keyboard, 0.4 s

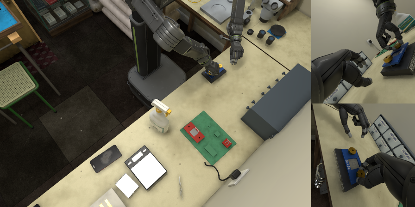R 310 1039 686, 0 100 0, 98 0 -22, 16, tips 12 25 104, 20 54 105, 4 53 104, -8 35 47, -18 35 43. L 440 1025 750, -5 71 -70, 5 71 71, 38, tips 13 -14 105, 20 -65 105, 5 -64 105, -8 -34 55, -18 -33 50. Base. Camera 1903, 0 90 43, 100 0 0

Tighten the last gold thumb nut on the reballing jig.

R> e2 x15 index 0 -1 -1
